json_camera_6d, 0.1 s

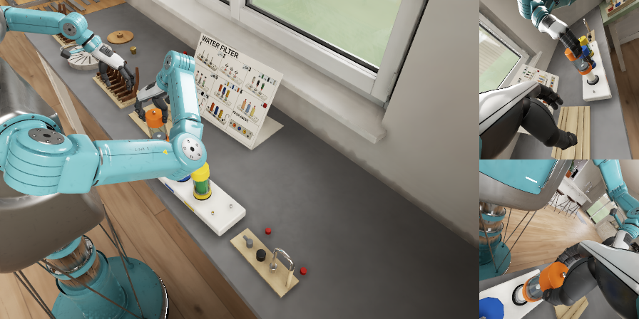R -268 -132 1107, 0 68 73, -96 -19 18, 48, tips 15 13 124, 24 76 125, 7 78 125. L -418 -261 1222, 0 68 73, -98 -13 12, 62, tips 15 -8 125, 24 -85 126, 6 -85 126. Base. Camera 948, 0 -68 -73
{"right": {"position": [-0.268, -0.132, 1.107], "rotation": [-0.266, 0.707, -0.655, -0.964, -0.194, 0.182], "gripper": 0.048, "thumb": [0.015, 0.013, 0.124], "index": [0.024, 0.076, 0.125], "middle": [0.007, 0.078, 0.125]}, "left": {"position": [-0.418, -0.261, 1.222], "rotation": [-0.178, 0.721, -0.669, -0.984, -0.130, 0.122], "gripper": 0.062, "thumb": [0.015, -0.008, 0.125], "index": [0.024, -0.085, 0.126], "middle": [0.006, -0.085, 0.126]}, "base": [0.000, 0.000, 0.000]}

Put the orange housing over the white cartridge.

{"right": {"position": [-0.268, -0.127, 1.111], "rotation": [-0.267, 0.707, -0.655, -0.964, -0.195, 0.183], "gripper": 0.034, "thumb": [0.018, 0.041, 0.118], "index": [0.023, 0.062, 0.123], "middle": [0.007, 0.064, 0.121]}, "left": {"position": [-0.418, -0.261, 1.222], "rotation": [-0.178, 0.722, -0.669, -0.984, -0.130, 0.122], "gripper": 0.062, "thumb": [0.015, -0.008, 0.125], "index": [0.024, -0.086, 0.126], "middle": [0.006, -0.086, 0.126]}, "base": [0.000, 0.000, 0.000]}
